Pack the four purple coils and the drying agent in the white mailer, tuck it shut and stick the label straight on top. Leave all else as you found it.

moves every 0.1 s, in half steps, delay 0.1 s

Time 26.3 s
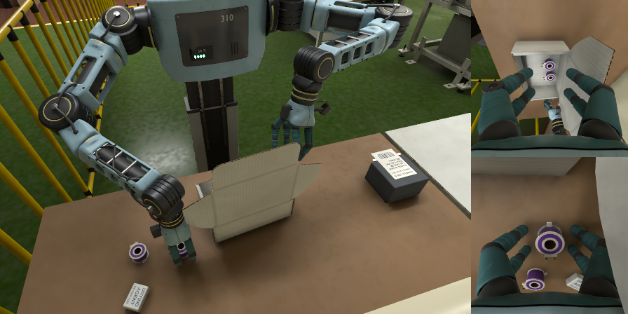C544 R462667341500600500540500408061t519461631i519538631m481539631r481461631e402593385 L535620386478595478524483404048t518532631i519468631m481468631r481532631e603568450

L550450499478608496500
L547460486474608497500
L545472471468606496500
L543482456463606498500
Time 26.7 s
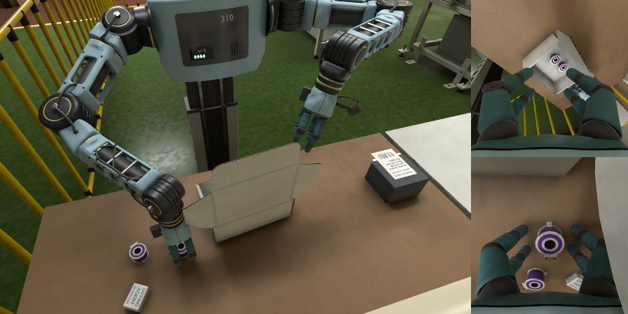C544 R462667341500600500540500408061t519461631i519538631m481539631r481461631e402593385 L543613384467593482463470412048t518532631i519468631m481468631r481532631e605568456

L541490440461604500500
L539496432458604501500e490508468
L532496440463584500500
L518498463475552500500
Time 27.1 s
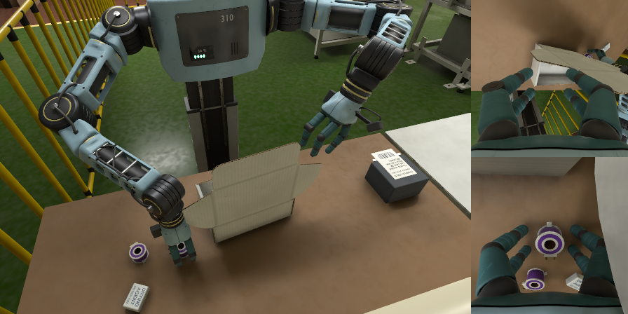C544 R462667341500600500540500408061t519461631i519538631m481539631r481461631e402593385 L550612374456589485423454456048t518532631i519468631m481468631r481532631e604569452

hold
L500500500
hold
hold
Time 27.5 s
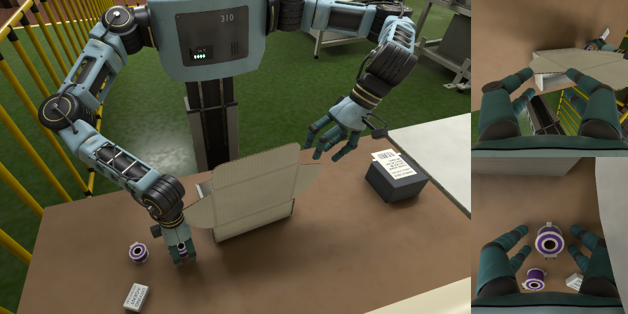C544 R462667341500600500540500408061t519461631i519538631m481539631r481461631e402593385 L550612372455588485419453467048t518532631i519468631m481468631r481532631e604569451

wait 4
L498498501
hold
hold
hold
Rt500506500i500494500m500494500r500506500
Rt500512500i500488500m500488500r500512500
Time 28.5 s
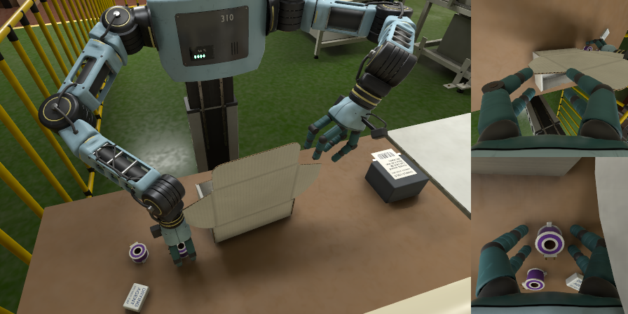C544 R462667341500600500540500408060t519461631i519538631m481539631r481461631e402593385 L550612372455588485419453466048t518532631i519468631m481468631r481532631e604569451

Rt500512500i500488500m500488500r500512500
Rt500512500i500488500m500488500r500512500
Rt500510500i500489500m500488500r500512500
Rt500508498i500488497m500487497r500512497
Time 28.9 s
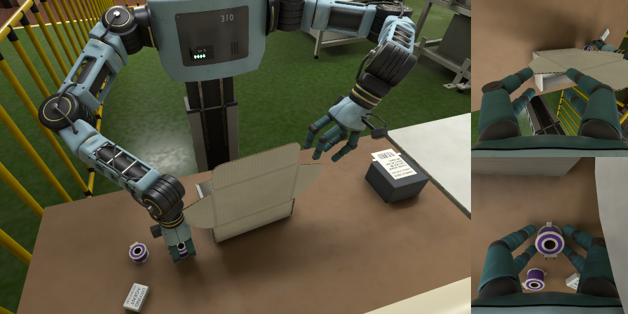C544 R462667341500600500540500408032t519476631i519525631m481525631r481475631e402593385 L550612372455588485419453466048t518532631i519468631m481468631r481532631e604569451

Rt500504500i500497500m500499500r500503500
Rt500510497i500486496m500484495r500515496
Rt500521491i500470486m500468484r500532485
Rt500523489i500466481m500463480r500535481
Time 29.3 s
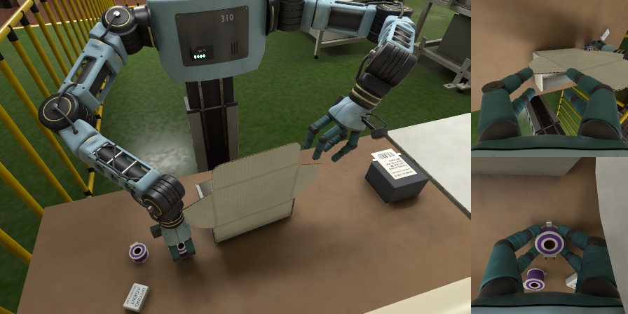C544 R462667341500600500540500408020t519482630i519519630m481521631r481479631e402593385 L550612372455588485419453466048t518532631i519468631m481468631r481532631e604569451

R499492502t499514494i500476488m500471486r500527487
R497464503500498500500t498508497i500483492m500476490r500524490
R493432511500492500500t498504499i500488495m500480492r500520492
R480414538500472500500t499502499i500490496m500482493r500518493e453460506
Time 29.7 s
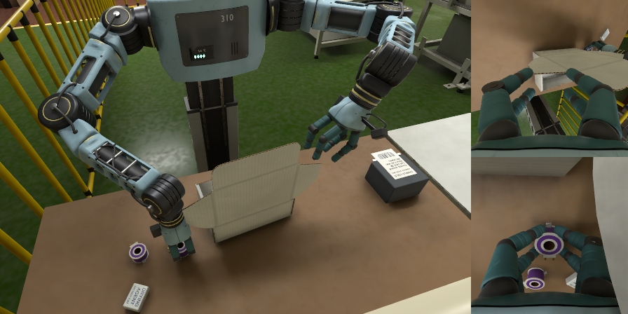C544 R462664341500600500540500409011t520487628i519514629m481520631r481479631e400591385 L550612372455588485419453466048t518532631i519468631m481468631r481532631e604569451

R464416571500446500500t499504499r500519493e431456519
R452426601500424500500i500489495m500481492r500520492e419458532
R453436616502412501500t498507498i500486495m500479491r500523491e419460540
R472444615501408502500i500487495
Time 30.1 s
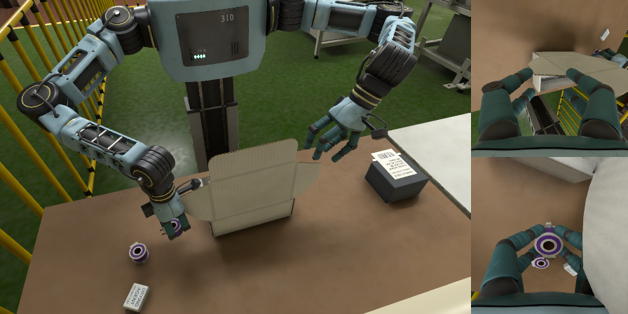C544 R457651353500600499567499426013t520486629i519515629m481520631r481478631e387584390 L550612372455588485419453466048t518532631i519468631m481468631r481532631e604569451

R499456603501406502500t498506498r500522491
R544470582501404502500i500489495m500481492r500521492
R583482561504404501500t498505498i501490496m501482493r501520492
R616492547504404501500t498504498r501519492
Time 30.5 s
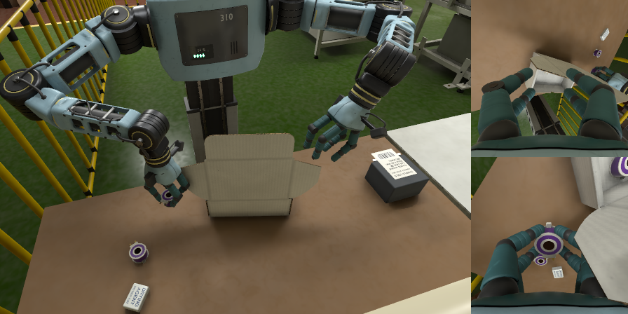C544 R458644369500600499596499472013t520486629i519515629m481520631r481478631e386582390 L550612372455588485419453466048t518532631i519468631m481468631r481532631e604569451

R632498539502406501500i501491497r501519493
R637502539500408500500i501490496m501482493e628516445
R629508536498414499500t499507498i501487495m501478491r501523491e623510456
R602534529498436499500t499509497i501485493m501475489r501525489
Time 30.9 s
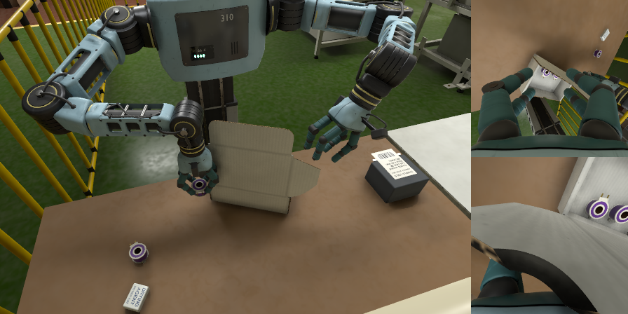C544 R480644375500600500596500527013t520485629i519515629m481520631r481478631e406586380 L550612371455588485419453466048t518532631i519468631m481468631r481532631e604569451

R571562521499460498500i501484493m501475489r501526489
R544596514499480498500t499510496i500483492m500477490r500524490
R528626505t499509496i500485493m500478491r500523491
R505500491498500499500
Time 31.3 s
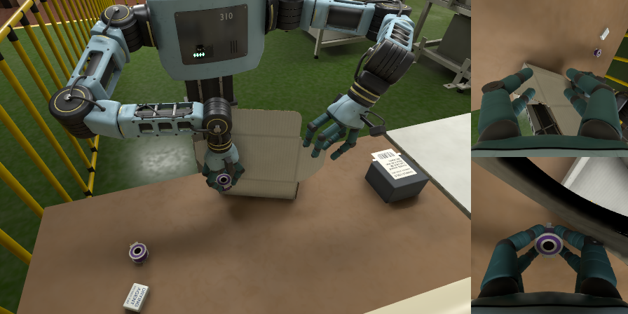C544 R490645380500600504588498548012t520486629i519514629m481520631r481478631e414587379 L550611373455588484418453467048t518532631i519468631m481468631r481532631e604569450

hold
hold
hold
hold
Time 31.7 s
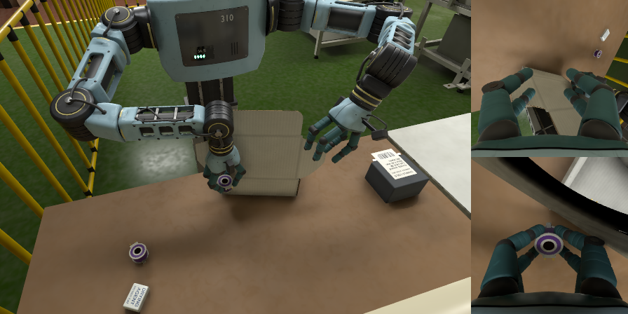C544 R491645378500600506587497549012t520486629i519514629m481520631r481478631e414587379 L551612371455588485419453466048t518532631i519468631m481468631r481532631e604569450

hold
hold
hold
R496488499t498508497m500479491r500522491 L537498533497510487500
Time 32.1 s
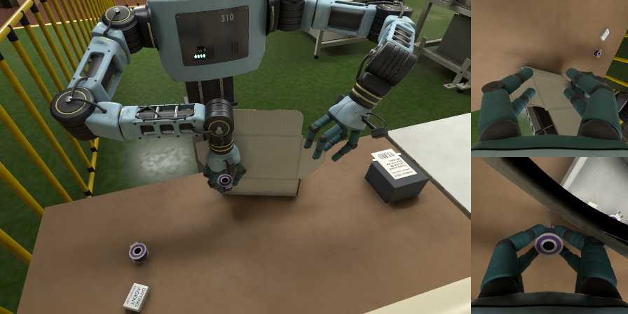C544 R491645379500600504588498548012t520486629i519514629m481520631r481478631e414587379 L551612372455588485419453466048t518532631i519468631m481468631r481532631e604569451

R496474501 L573500569493518473500t500492499i500512499m500512498r500487498
R496462501 L581514607491526464500t500497500i500503500m500503500r500497500
R492458500 L563534627491528463500t500488497i500518496m500518496r500482496
R469462484 L539554635494530461500t500501501i500497501m500497501r500503501
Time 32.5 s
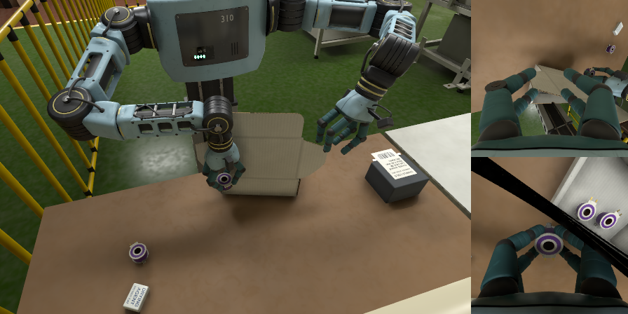C544 R490641378500600503588498548012t520486629i519514629m481520631r481478631e413585378 L561613383467593485410464477038t518528631i519474630m481474630r481526630e607568465

R440468468 L515570630496530462500t500503501
R416476457 L483582611497528464500i500492502
R404484458500502500500 L452590589498526468500
R390496462498504501500 L424598567499522471500
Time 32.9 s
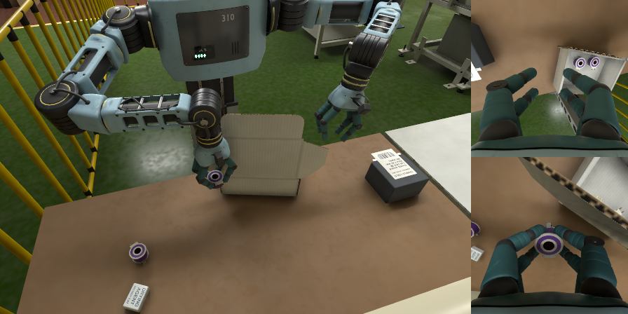C544 R481636373501600503588498548012t520486629i519514629m481520631r481478631e402582381 L564626404485598485402484493040t518529631i519472631m481472631r481528631e608568479

R380506470496506501500e399476546 L410600551500520475500
R370514476496508501500e396476557 L412596535501516482500
R366516481496510501500 L423582523499510487500e488546420
R367516485496510501500 L450556516500506494500e490530446
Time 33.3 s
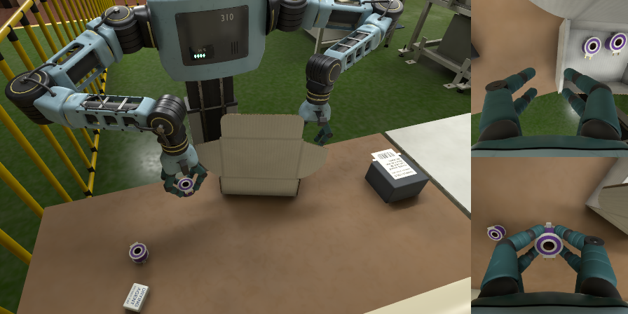C544 R461637367501600501590499544012t520486629i519514629m481520631r481478631e384578390 L550643411498599487400498504041t518529631i519472631m481471631r481529631e607575467

R375512487497510503500
R413508493 L492508506
R455502498499504502500
hold
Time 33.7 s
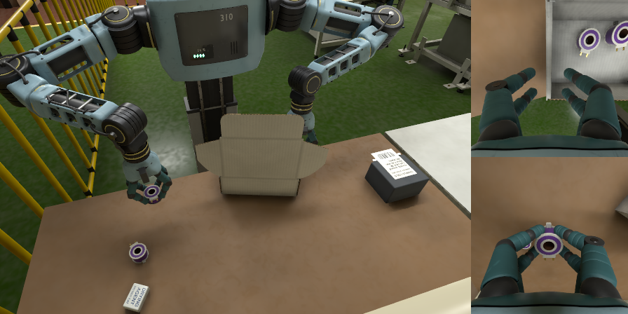C544 R442639365501600499592500540012t520486629i519514629m481520631r481478631e373575400 L545648413499599486400500506041t518529631i519472631m481471631r481529631e606577464

hold
hold
hold
L499518498502500501500
